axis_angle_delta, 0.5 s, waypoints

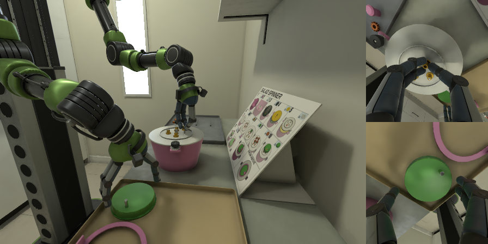R 511 -259 49, 0 0 -100, -64 -77 0, 116, tips 0 -67 145, 12 66 147, -12 66 147. L 589 -18 146, -11 10 -99, 70 -70 -14, 3, tips 0 11 145, 12 -9 146, -12 -9 146. Base. Camera 727 -580 336, -24 93 -29, 97 25 -1

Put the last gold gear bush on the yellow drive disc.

right position: 0.0 0.0 0.0; gripper: 11.6; thumb: 0.0 0.0 0.0; index: 0.0 0.0 0.0; middle: 0.0 0.0 0.1
left position: 0.0 0.0 -1.5; rotation: 0.00 -0.98 -0.19 0.1; gripper: 0.0; thumb: 0.0 -0.3 -0.1; index: 0.0 0.1 0.0; middle: 0.0 0.2 -0.1
base: 0.0 0.0 0.0
